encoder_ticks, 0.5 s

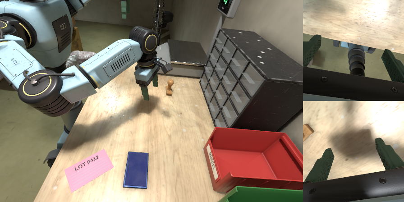R joints 79 43 -63 90 -104 99 -114, 536 -249 105, 20 6 -98, -38 -92 -13, 76. L joints 123 31 -89 97 -58 104 -110, 382 119 287, -1 0 -100, 0 -100 0, 110. Torso joints 231. Camera 517 -721 484, 4 73 -68, 100 3 9
2951,2534,1327,3077,868,3172,755,76,3452,2402,1035,3153,1388,3228,801,110,231

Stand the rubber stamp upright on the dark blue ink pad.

3029,2268,1250,2798,788,3166,718,76,3452,2402,1035,3153,1388,3228,801,110,231
